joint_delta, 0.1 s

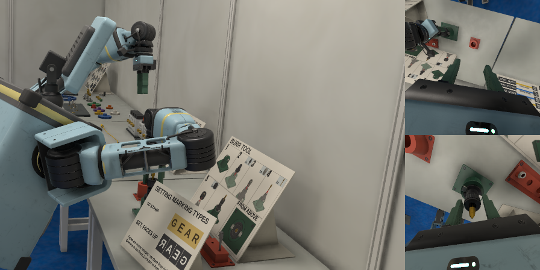R joints -47 142 89 119 103 -91 -124, 419 -134 128, 0 0 -100, 42 -91 0, 44. L joints 151 17 -79 65 -60 114 -138, 500 88 391, -5 -16 -99, 31 94 -17, 55. Torso joints 376. Camera -438 -1363 634, 63 74 -22, 77 -63 9

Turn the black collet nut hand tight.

R501500500500500500505494
